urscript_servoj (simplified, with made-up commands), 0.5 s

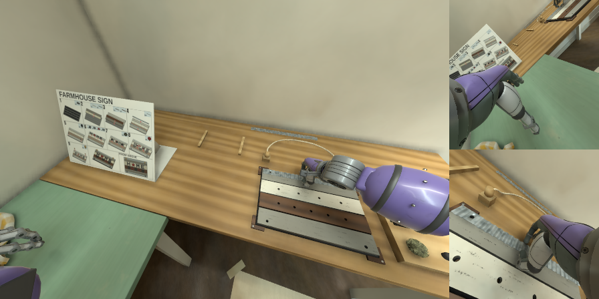R joints 61 67 -63 112 27 -60 72, 482 -308 -8, 0 0 -100, 97 -25 0, 10, tips 18 29 107, 19 63 109, 6 45 63, -10 43 57. L joints -32 33 72 122 96 -83 -52, 190 458 108, 0 0 -100, -86 50 0, 96, tips 15 12 123, 21 -106 124, 4 -106 125, -13 -107 122. Torso joints 441. Base. Head 0 47. Camera 162 0 500, 69 0 -73, 0 -100 0
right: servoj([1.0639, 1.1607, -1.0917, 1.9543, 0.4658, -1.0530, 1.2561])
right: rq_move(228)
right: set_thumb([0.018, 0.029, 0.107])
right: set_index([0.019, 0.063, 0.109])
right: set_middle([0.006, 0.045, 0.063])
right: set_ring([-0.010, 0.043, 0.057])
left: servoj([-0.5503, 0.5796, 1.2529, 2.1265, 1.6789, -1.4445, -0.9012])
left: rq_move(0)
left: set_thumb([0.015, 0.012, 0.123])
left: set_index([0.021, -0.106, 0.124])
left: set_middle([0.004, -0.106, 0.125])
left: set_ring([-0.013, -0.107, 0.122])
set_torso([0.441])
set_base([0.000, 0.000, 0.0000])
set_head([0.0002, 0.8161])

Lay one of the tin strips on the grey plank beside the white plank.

right: servoj([1.0578, 1.1553, -1.0866, 1.9630, 0.4581, -1.0738, 1.2830])
right: rq_move(255)
right: set_thumb([0.018, 0.038, 0.103])
right: set_index([0.020, 0.052, 0.103])
set_base([0.000, 0.000, 0.0001])
set_head([-0.0004, 0.8174])
